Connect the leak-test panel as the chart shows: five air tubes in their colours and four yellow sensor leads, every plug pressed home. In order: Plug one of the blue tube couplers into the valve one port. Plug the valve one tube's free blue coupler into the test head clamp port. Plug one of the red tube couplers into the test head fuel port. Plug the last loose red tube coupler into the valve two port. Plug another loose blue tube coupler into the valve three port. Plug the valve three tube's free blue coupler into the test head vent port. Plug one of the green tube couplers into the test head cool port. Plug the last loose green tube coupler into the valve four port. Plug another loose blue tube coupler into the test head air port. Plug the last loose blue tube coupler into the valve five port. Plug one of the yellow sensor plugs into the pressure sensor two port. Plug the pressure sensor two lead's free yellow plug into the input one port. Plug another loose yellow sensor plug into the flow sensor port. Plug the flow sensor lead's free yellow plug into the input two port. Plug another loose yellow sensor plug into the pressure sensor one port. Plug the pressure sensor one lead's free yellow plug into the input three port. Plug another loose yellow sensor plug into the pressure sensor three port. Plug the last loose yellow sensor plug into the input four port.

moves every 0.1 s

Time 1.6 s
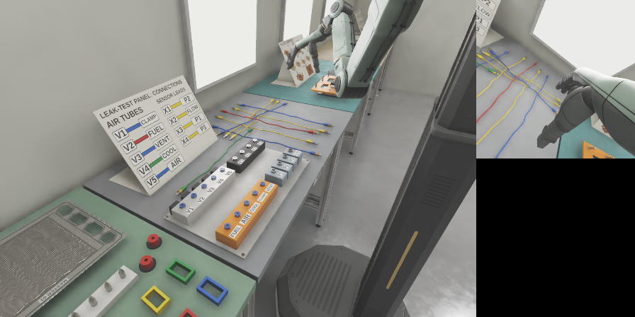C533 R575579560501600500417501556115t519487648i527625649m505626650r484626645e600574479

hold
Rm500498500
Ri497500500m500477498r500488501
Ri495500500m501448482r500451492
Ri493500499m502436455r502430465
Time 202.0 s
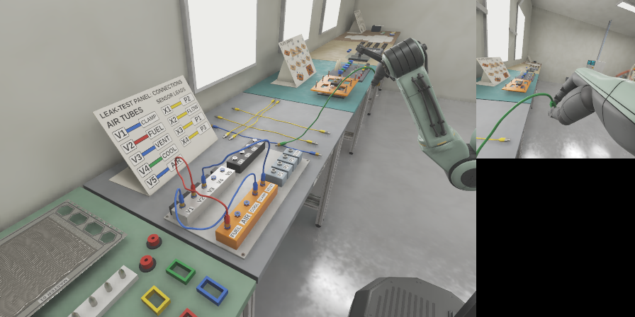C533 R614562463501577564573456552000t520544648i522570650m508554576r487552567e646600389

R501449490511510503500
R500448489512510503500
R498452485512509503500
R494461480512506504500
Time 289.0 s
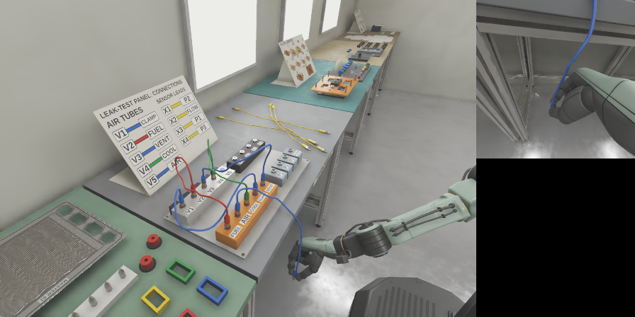C533 R544688372461589475444500583000t519546648i525571650m508554576r487552567e663603379

R512453490500511498500t508525490
R513451490500511498500
R514450490501512498500
R514449490501512498500
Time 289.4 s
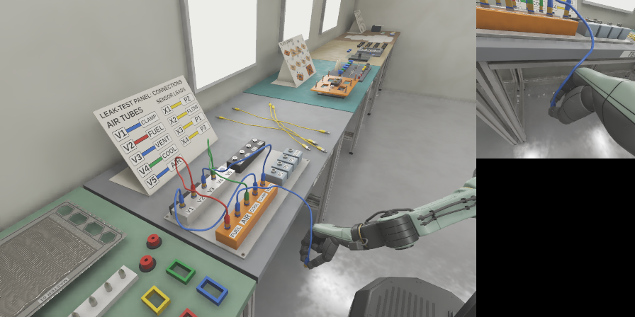C533 R550666368459590482460500592000t520546648i525571650m508554576r487552567e670603380

R512449492500511498500
R508448495499510499500
R501448500499508500500
R493448505499505502500t508526489
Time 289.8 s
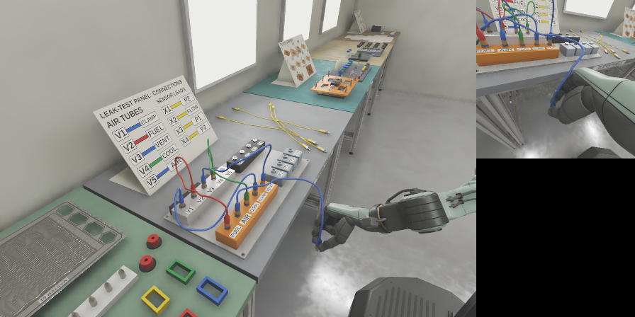C533 R554643366457590488474501597000t520546648i525571650m508554576r487552567e668603379

R487449510499503503500
R484450514499501504500
R482451515499500505500
R482452515499500505500
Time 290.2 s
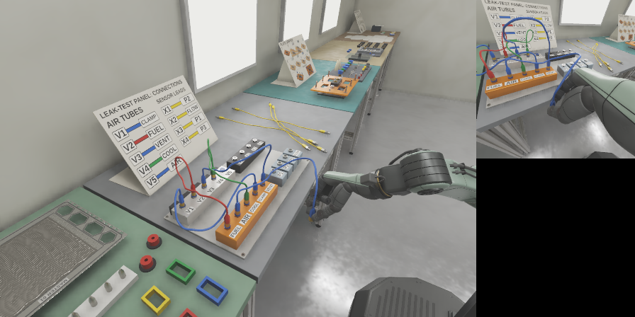C533 R547620372452587487476501597000t523546648i525571650m508554576r487552567e662603377

R483452515499500505500
R483453515500501505500
R482453515499501505500
R482452516499500505500
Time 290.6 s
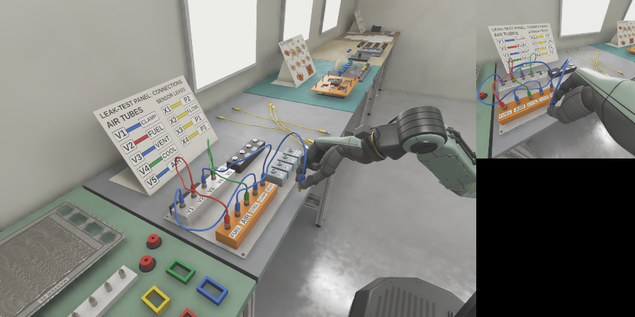C533 R539599379445583486477501597000t523546648i525571650m508554576r487552567e651601375

R481453517499500505500
R479455518499500505500
R474461523499500504500
R469469529500500504500
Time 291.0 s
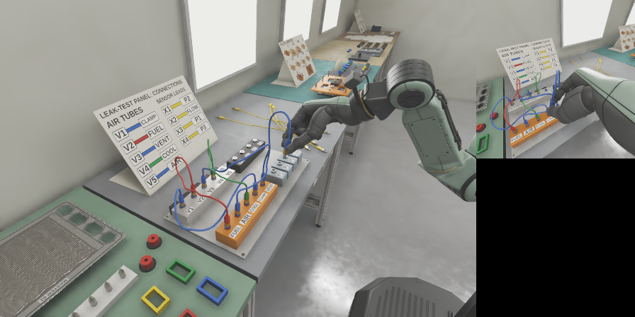C533 R529579388440578484476501597000t523546648i525571650m508554576r487552567e635597375

R466481534500501503500
R465492539
R465502540
R466510540500500500500
